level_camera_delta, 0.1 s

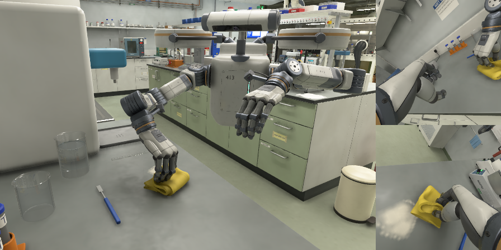R -69 371 650, -8 100 -3, 85 5 -52, 6, tips 15 35 126, 21 57 126, 4 55 126, -12 49 122, -28 53 110. L 149 218 596, -27 91 -30, 62 40 67, 36, tips 15 -21 124, 21 -72 125, 4 -73 125, -12 -73 122, -28 -75 110. Camera 402, 0 32 95, 100 -1 0

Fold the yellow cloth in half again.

R501500499500500500494t500506499i500493499m500493499r500498500l500495500 L500500500t500500500i500500500m500501500r500500500l500500500
